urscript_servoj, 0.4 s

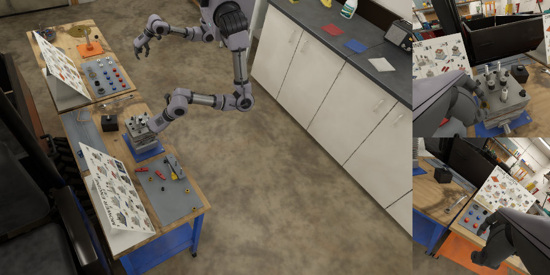R joints -16 5 125 10 -73 -7, 380 -268 158, -1 0 -100, 98 17 -1, 19, tips 15 22 124, 23 71 125, 5 43 74, -11 40 66, -27 37 60. L joints -15 24 119 25 -63 38, 417 309 166, 4 -42 -91, -95 -29 9, 4, tips 15 -33 124, 22 -59 125, 5 -43 69, -11 -40 61, -27 -37 56. Torso joints 630. Base. Camera 526 1228 1256, -25 -57 -78, -95 29 9
servoj([-0.2792, 0.0886, 2.1850, 0.1685, -1.2682, -0.1198]) # right
rq_move(203) # right
set_thumb([0.015, 0.022, 0.124]) # right
set_index([0.023, 0.071, 0.125]) # right
set_middle([0.005, 0.043, 0.074]) # right
set_ring([-0.011, 0.040, 0.066]) # right
set_little([-0.027, 0.037, 0.060]) # right
servoj([-0.2617, 0.4129, 2.0823, 0.4431, -1.1059, 0.6594]) # left
rq_move(246) # left
set_thumb([0.015, -0.033, 0.124]) # left
set_index([0.022, -0.059, 0.125]) # left
set_middle([0.005, -0.043, 0.069]) # left
set_ring([-0.011, -0.040, 0.061]) # left
set_little([-0.027, -0.037, 0.056]) # left
set_torso([0.630])
set_base([0.000, 0.000, 0.0000])

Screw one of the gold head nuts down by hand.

servoj([-0.2812, 0.0916, 2.1867, 0.1696, -1.2682, -0.1181]) # right
set_index([0.022, 0.071, 0.125]) # right
set_ring([-0.011, 0.040, 0.065]) # right
set_little([-0.027, 0.038, 0.060]) # right
servoj([-0.2186, 0.5201, 2.0348, 0.7120, -1.1101, 0.4145]) # left
rq_move(255) # left
set_thumb([0.016, -0.043, 0.121]) # left
set_index([0.021, -0.048, 0.121]) # left
set_middle([0.005, -0.043, 0.065]) # left
set_ring([-0.011, -0.041, 0.057]) # left
set_little([-0.027, -0.038, 0.053]) # left
set_base([0.000, 0.000, -0.0002])
